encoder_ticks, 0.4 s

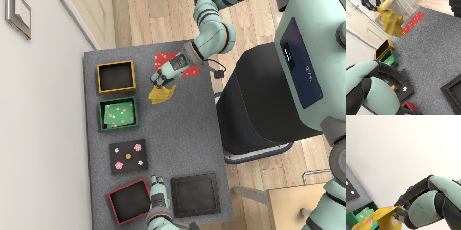R joints 32 28 -39 144 30 -113 82, 430 -79 202, 45 10 -89, 87 19 46, 0, tips 13 36 102, 17 46 104, 3 46 103. L joints 51 60 -40 94 125 -84 -31, 498 216 121, 0 0 -100, -4 100 0, 52, tips 12 -7 104, 18 -72 105, 3 -72 105. Torso joints 212. Base. Camera 440 169 918, -3 -21 -98, -97 23 -2
2413,2367,1607,3687,2384,764,2976,0,13,36,102,17,46,104,3,46,103,2631,2736,1594,3115,3471,1096,1690,52,12,-7,104,18,-72,105,3,-72,105,212,0,0,2048

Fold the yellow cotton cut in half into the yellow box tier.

2210,2072,1896,3685,2468,911,2388,0,14,42,100,17,41,102,3,45,103,2633,2735,1592,3113,3471,1095,1691,52,12,-7,104,18,-71,105,3,-72,105,212,0,0,2048
